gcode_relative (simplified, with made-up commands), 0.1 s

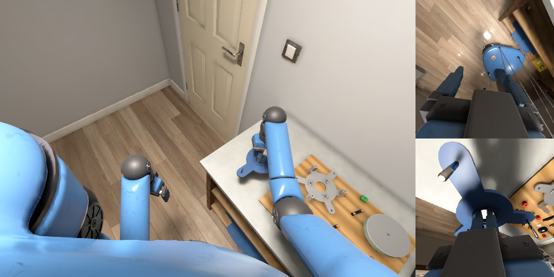R 542 -70 138, -20 -4 -98, 22 -98 0, 11. L 265 287 155, 0 0 -100, 0 -100 0, 94. Base. Camera 100 22 881, 53 17 -83, 31 -95 0

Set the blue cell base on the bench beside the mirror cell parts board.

T1 G91 G1 X-2.7 Y16.0 Z-0.4 A-0.5 B1.3 C0.8 S26.0
